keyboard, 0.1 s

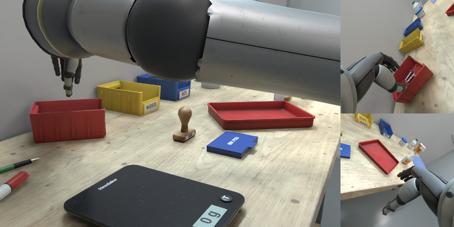R 419 107 697, 0 100 0, -25 0 97, 81, tips 13 -10 103, 18 89 104, 3 89 105, -11 90 102, -24 88 86. L -206 146 714, -11 96 25, 4 26 -97, 44, tips 13 -11 104, 18 -67 105, 3 -67 105, -10 -68 102, -23 -70 92. Camera 277, 0 28 96, 100 -1 0

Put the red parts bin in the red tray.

L> a2 f6 w3 x1
